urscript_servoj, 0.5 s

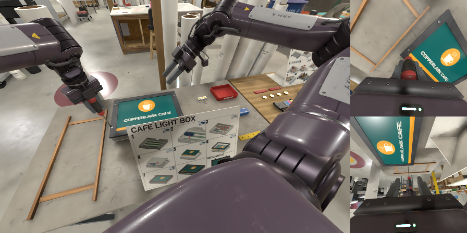R joints -26 115 34 101 -46 53 67, 511 -248 1186, 16 69 -71, -97 23 0, 47. L joints 125 0 -134 65 -65 50 -5, 593 57 1098, 0 0 -100, 39 -92 0, 29. Torso joints 755. Base. Head -32 50. Camera 122 -43 1461, 54 -34 -77, -53 -85 0
servoj([-0.4551, 2.0141, 0.5931, 1.7641, -0.7953, 0.9207, 1.1661]) # right
rq_move(147) # right
servoj([2.1890, 0.0050, -2.3358, 1.1352, -1.1428, 0.8645, -0.0942]) # left
rq_move(188) # left
set_torso([0.755])
set_base([0.000, 0.000, 0.0000])
set_head([-0.5573, 0.8791])

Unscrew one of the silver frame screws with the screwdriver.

servoj([2.1945, 0.0044, -2.3377, 1.1415, -1.1401, 0.8665, -1.1217]) # left
rq_move(254) # left
